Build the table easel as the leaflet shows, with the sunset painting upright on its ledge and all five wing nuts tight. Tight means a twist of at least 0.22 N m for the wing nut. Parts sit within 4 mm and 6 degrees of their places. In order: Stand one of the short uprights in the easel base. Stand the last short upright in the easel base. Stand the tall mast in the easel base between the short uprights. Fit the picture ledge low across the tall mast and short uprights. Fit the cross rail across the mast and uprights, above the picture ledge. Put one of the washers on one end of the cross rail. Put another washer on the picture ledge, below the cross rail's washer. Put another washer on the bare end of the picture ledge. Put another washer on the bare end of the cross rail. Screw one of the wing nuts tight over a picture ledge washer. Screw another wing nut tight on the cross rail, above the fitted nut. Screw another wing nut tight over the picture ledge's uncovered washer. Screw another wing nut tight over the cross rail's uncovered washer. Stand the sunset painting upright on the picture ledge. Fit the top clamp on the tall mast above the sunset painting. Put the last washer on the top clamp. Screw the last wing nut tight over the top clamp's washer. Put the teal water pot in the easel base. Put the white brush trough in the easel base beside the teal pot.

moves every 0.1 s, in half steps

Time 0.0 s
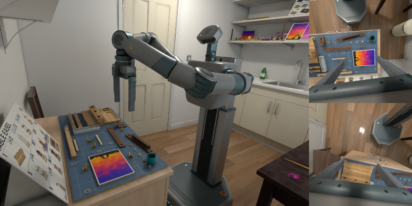C518 R454557577500600500558500418128e495483652 L470563430500600500558500419128e546530413

R503498499 L504498500
R504494500 L503494499
R504482500e495484496 L503482499e496484503
R504466500e495466496 L503466499e496468503
R503446499e495448496 L504448500e496450503
R504434500e498438495 L504434500e496440505
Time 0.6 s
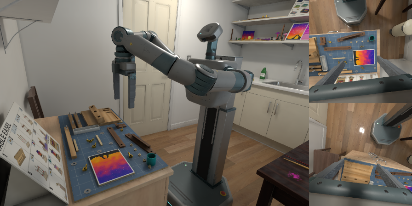C518 R454553577500600500558500418128e495479652 L470559430500600500558500418128e546526413

R503428499e499436493 L504430500e496436505
R503434499e498438495 L504434500e496438505
R503438499e496440494 L504438500e496442505
R502440501e495442496 L503440499e496442503
R502438501e497440496 L503440499e496442505
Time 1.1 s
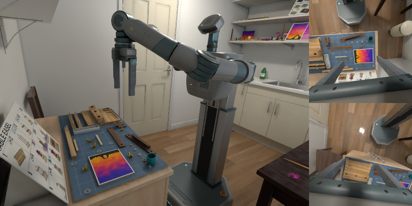C518 R454540577500600500558500419128e495466652 L470546430500600500558500418128e546513413

R504440500e497442496 L503442499e496442503
R504442500e495444496 L504444502e496444503
R504452500e493446497 L504450500e497450501
R503464499e493458497 L504464500e498462499
hold
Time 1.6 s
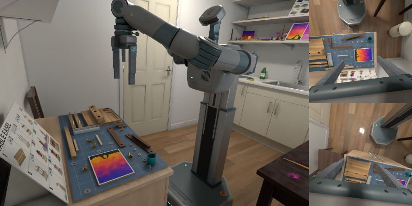C518 R454529577500600500558500418128e495455652 L470535430500600500558500418128e546502413

hold
hold
hold
R504496500
hold
hold
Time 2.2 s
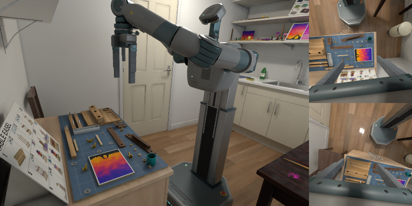C518 R454528577500600500558500418128e495454652 L470534430500600500558500418128e546501413

R504498502
R503498504
R501498507500502500500
R501498512497504501500
R501500516497506501500
R501502522497508501500
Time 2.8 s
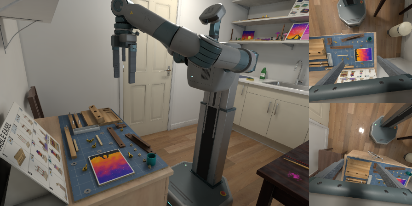C518 R453529579500600499556499417128e496456654 L470534430500600500558500418128e546501413

R499502526497508501500e507516519
R497504530496510498500e510518522
R496506531496510500500
R497510534495512497500
R499514535494512499500
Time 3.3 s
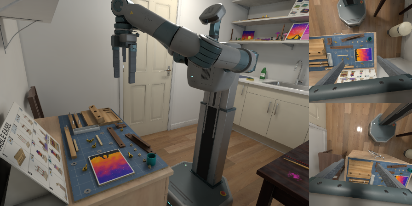C518 R452530585501600495550496414128e498461660 L470534430500600500558500418128e546501413

R499516535493512497500
R499520535493512497500
R500524533493512497500
R501528531493512497500
R503530526491512496500e502560529
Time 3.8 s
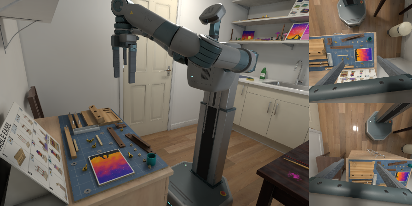C518 R451535592502599489542489410128e501472667 L470534430500600500558500418128e546501413

R503534521492512494500e496568527
R501536516492510494500e490574522
R500540509492508494500e487576518
R501542503493506492500e480576510
R503542495493504492500e475580506
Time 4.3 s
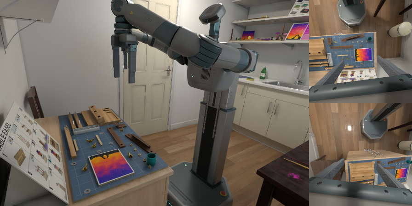C518 R451544595506598482535481408128e500486673 L470534430500600500558500418128e546501413

R502544486494502493500e471582502
R501542478494500493500e465582495
R500540471494498493500e459582488
R499538464496496494500e456576481
R498534457495494496500e452570475
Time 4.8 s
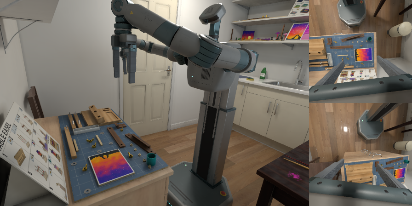C518 R450552590511597478535475410128e494501672 L470534430500600500558500418128e547501413

R497530454497494496500
R497526450499492497500
R496522447501492498500e443550456 Le497500505
R495516445503490499500e443542451 Le497500505
R496510443504490502500e442532449
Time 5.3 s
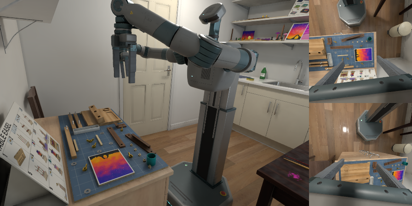C518 R449558580515597479539474412128e485511665 L470534430500600500558500418128e546501413

R496506443505490503500e443522447 Le496498505
R496502443507488503500e443514447
R494498446506488505500e447504444
R493494448508488506500e451500448
R493490453507490508500e454492447
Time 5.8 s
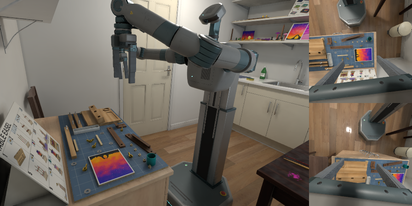C518 R447558568514598484547480414128e474514654 L470534430500600500558500419128e547501413

R493488455509490509500e456488448
R493484459509492509500e458486447
R492482461509492509500e464482450 Le496502505
R492482465509492509500e467480452
R494482471509492509500e472474456
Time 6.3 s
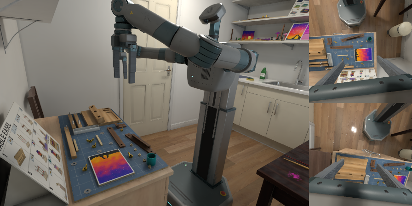C518 R445556560509599492553488416128e466511645 L470534430500600500558500418128e547501413

R494480475509494509500e475476459
R493480477509494509500e478474463
R494480480507496508500e480480466
R495482482507496508500e483480470
R497486488506498507500e489480477
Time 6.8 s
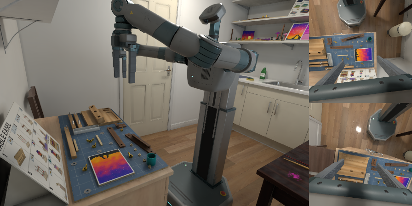C518 R443552556503600498557496418128e462506638 L470534430500600500558500418128e546502413

R498488490506498507500
R499488493
R501490494503498504500
hold
hold
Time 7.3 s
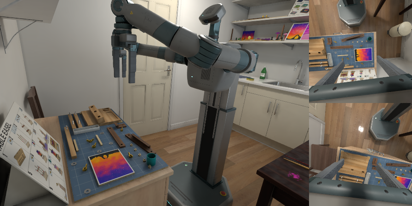C518 R442551555501600500558500418128e461503635 L470534430500600500558500418128e546502413

hold
hold
hold
R504496500
R507494499
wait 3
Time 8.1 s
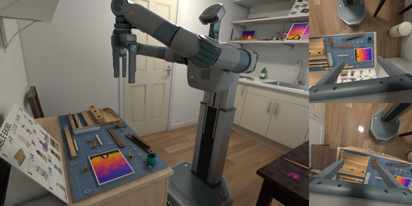C518 R443551555500600500558500418128e461503635 L470534430500600500558500418128e546502413

R503496499500500500460 L517500497500506500460e509492491
R503496499500500500460 L534502494500512500460e528486473
R502494496500500500460 L570516487499524502460e566482438
R503496495500500500460 L604530480499532502460e599478416
R500498491499500502460 L631546475502538501460e629470404
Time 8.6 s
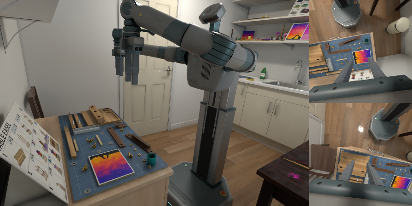C518 R442550554501600500558500418034e461502635 L481538428499600498547499412047e555499405

R500504487 L647552474503542499472e637472410
R496510485 L651558474504544497500e638492419
R492516483 L652558476504546497500
R490520480 L651558476503546499500
R490522478 L651558474501548498500
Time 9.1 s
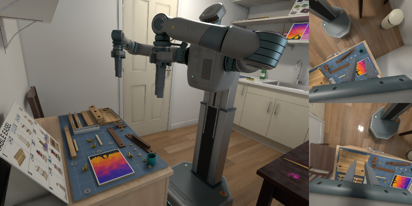C518 R441553551500600500558500418032e460503633 L510549422499600500517500401030e584498388

R491522476 L651558474501552498500
R493520477 L651558474501554498500
R493520477500500500500 L651558476501558498500
R494520480 L651558476501560498500
R495518482 L649560475501564498500
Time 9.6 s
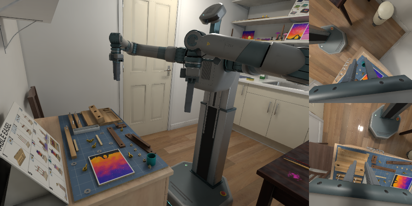C518 R439558546501600500558500418032e458505628 L541562417499600500478499403030e613508379

R494516484 L648562477501566498500
R497512488 L645566478501566498500e656524507
R498512490 L642566480501562498500e658520517
R499510493 L630564481500548500500
R498508495 L611558486500532500500
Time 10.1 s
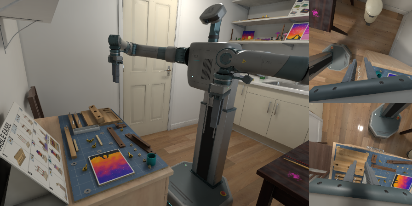C518 R438561544500600500558500418032e456506626 L569575412499600500440500420030e646513381

R499504497 L583544488
R499502497 L556530493
R500502500 L530516497
hold
hold
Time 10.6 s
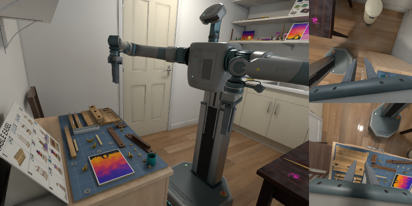C518 R437562543500600500558500418032e456507625 L578581411499600500436500423030e659515385

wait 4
R501498503 L504498502
hold
hold
R501498503
L501498503
hold
hold
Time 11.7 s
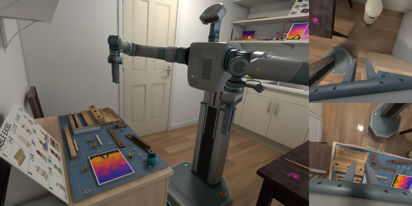C518 R437561543500600500558500418032e456507626 L578581411499600500436500423030e660515385

B503500499
L502498501 B512500496
B526499492
B538498488
B546497486
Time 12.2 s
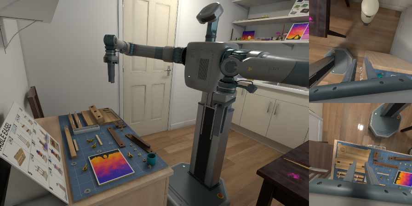C518 R428561542500600500556500417032e450507623 L566580406499600500434500425030e649515379

B550498485
B549498485
B543498486
B533498489
B520499493
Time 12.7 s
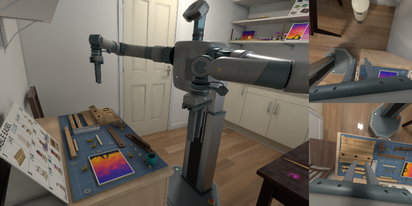C518 R409562538501600500552500414032e435506619 L540581396500600500431500428030e621514365

hold
hold
hold
hold
hold
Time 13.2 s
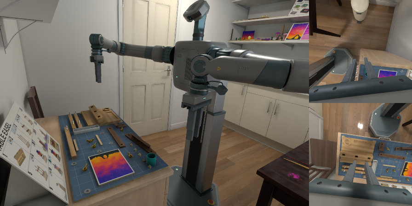C518 R409561539500600500552500414032e434506619 L540580396499600500431500428030e619514364

hold
hold
hold
hold
hold
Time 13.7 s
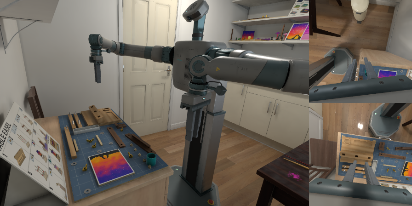C518 R409561538500600500552500414032e434507619 L540580396499600500431500428030e619515364

hold
hold
E495499
E476496
E451491
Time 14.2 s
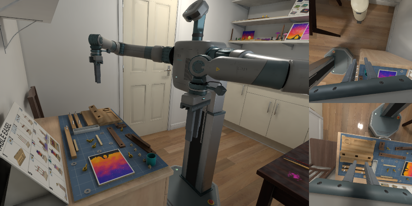C518 R409562538500600500552500414032e434507619 L540580396499600500431500428030e619515364

E436488
E442489
hold
hold
hold
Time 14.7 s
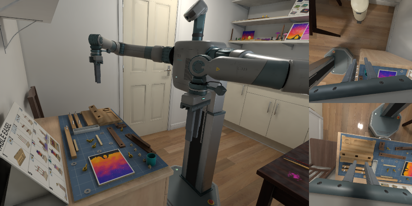C518 R409562538500600500552500414032e434507619 L540580396499600500431500428030e619515364

hold
hold
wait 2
R496504498500490500500
R489514491500476500500
R468538477500454500500
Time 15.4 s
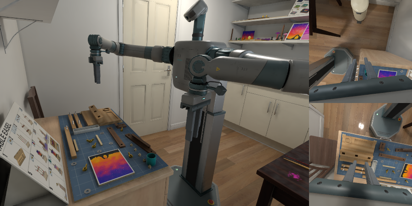C518 R408563538501600500558500418032e433507618 L540580396499600500431500428030e619515364

R449564463500434500500
R432586450500420500500
R423600443498412502500
R419606441498408502500e471542421
R419610441498406502500e471542413
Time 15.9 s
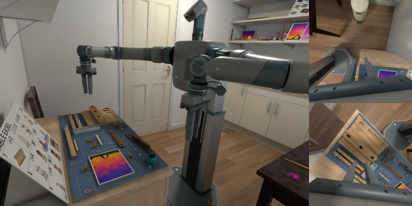C518 R393581527502600500593498463032e428514606 L539580396500600500431500428030e619515364

R419612441498406504500
R419614441498408504500
R423612441498408504500
R427610443500408504500
R438596452500416504500
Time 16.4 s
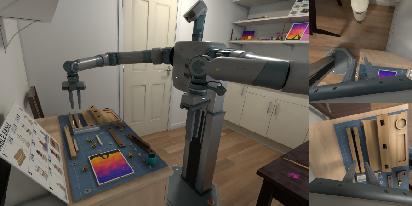C518 R377604515502600500596498527032e424524587 L540580396499600500431500428030e619515364

R453580462500428504500
R472558477498452504500e500528450
R487542491e501518470
R496524498
hold
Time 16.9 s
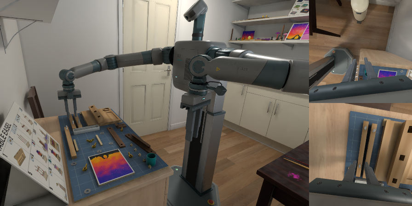C518 R372615511501600500586500552032e424530577 L540580396499600500431500428030e619514364

hold
hold
hold
R498514502
R494530503500498502500
R494542501
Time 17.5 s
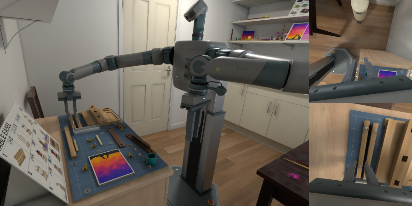C518 R372618511500600500585500552032e424531577 L540580396499600500431500428030e619514364

R496542502
R500532500
R502522502500500500500
R502512502
R502506502
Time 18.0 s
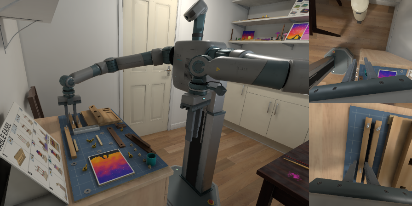C518 R371624511500600500585500552032e424535575 L540580396499600500431500428030e619514364

hold
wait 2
R502500502
R502502502
R502508502
R502512502
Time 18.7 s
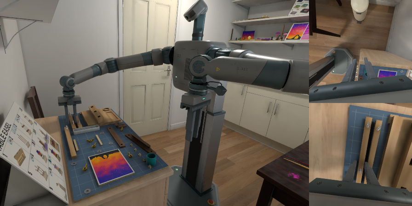C518 R371625511500600500585500552032e425535575 L540580396499600500431500428030e619514364

R502516502
R502518502
R502518502
R502514502
hold
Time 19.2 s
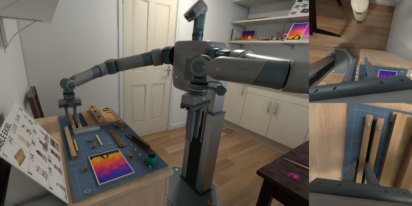C518 R371628511500600500585500552032e425537574 L540580396499600500431500428030e619514364

hold
hold
R502498502500500500468
hold
hold
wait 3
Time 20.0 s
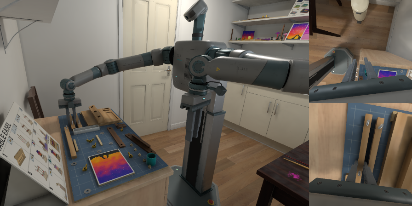C518 R371629511500600500585500552021e425538573 L540580396499600500431500428030e619514364

R500478500500498502500
R500456502497494506500
R495424512490474519500
R492402523485454535500e502446615
R491390539482436549500e513444650
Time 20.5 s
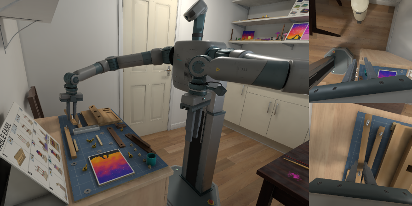C518 R370617513487599494575513565021e425533583 L539581396499600500431500428030e619514364

R495388552483426559500e528446665
R500396564486424563500
R506404573492424570500
R509414583498428574500
R514424590503432577500
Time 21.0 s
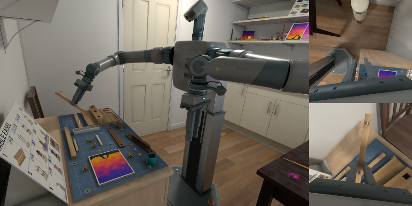C518 R370598527452583472519541589021e434524618 L540580396499600500431500428030e619515364

R520436596509438579500
R523446598513444581500
R526460595515452576500
R525470586516462568500
R525478579515468562500
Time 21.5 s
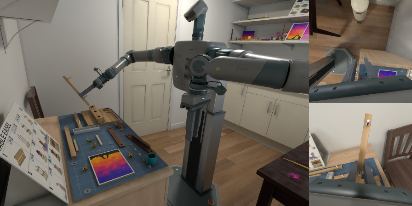C518 R374588546428554457467528590021e454522646 L540580396499600500431500428030e619515364

R524486572515474558500
R524492566515478558500
R523496562515482554500
R520500546510488543500
R515506529505492531500
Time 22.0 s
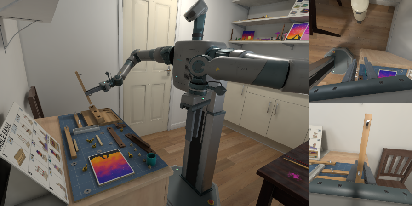C518 R378588559418530451449503586021e464520655 L540580396499600500431500428030e619515364

R511506513502496518500
R506504505
hold
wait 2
R504502500
R506506501500500502500
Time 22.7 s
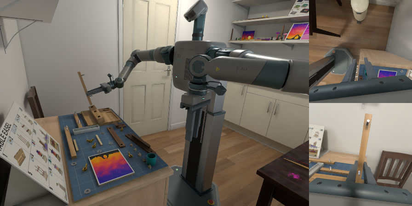C518 R379589560417526450448500586021e465521655 L539580396499600500431500428030e619515364

R508514503
R508520503
R508518503
R506514503
R506508503
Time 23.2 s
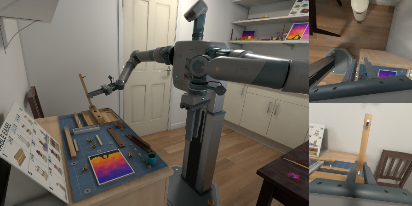C518 R380593560417526450448500586021e464523654 L539580396500600500431500428030e619515364

hold
hold
hold
R502500502
R504502502502500500500
R504506502
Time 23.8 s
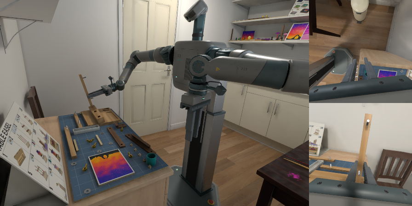C518 R380594560417526450448499585021e464523654 L539580396500600500431500428030e619515364

R506508503
R504508502
R504508502
hold
hold
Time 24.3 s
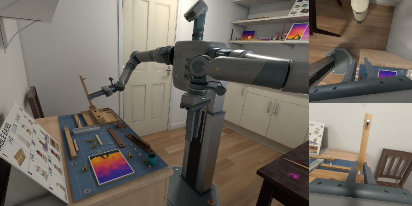C518 R381596560417526450448499585021e463524654 L540580396499600500431500428030e619515364

hold
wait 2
R506510505
R508522505
R509532507
R509532507
